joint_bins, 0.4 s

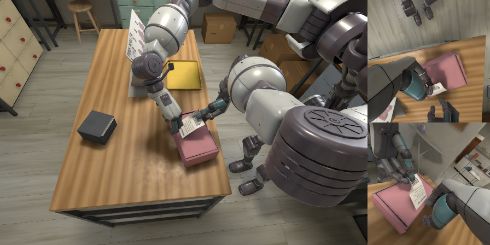R joints 120 45 -108 97 -52 59 107, 666 -114 943, 0 0 -100, -32 95 0, 32, tips 21 32 153, 30 84 154, 6 84 155. L joints 126 8 -112 126 -119 82 134, 539 -101 967, 90 12 -42, 40 14 91, 0, tips 21 -50 152, 30 -66 154, 6 -65 153. Torso joints 459. Base. Camera 774 295 1574, -21 -52 -83, -96 29 6

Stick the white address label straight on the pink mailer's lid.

128 128 128 128 128 128 128 70 128 128 128 128 128 128 128 128 128 125 127 126 126 125 127 128 0 128 128 128 128 128 128 128 128 128 128 128 128 128
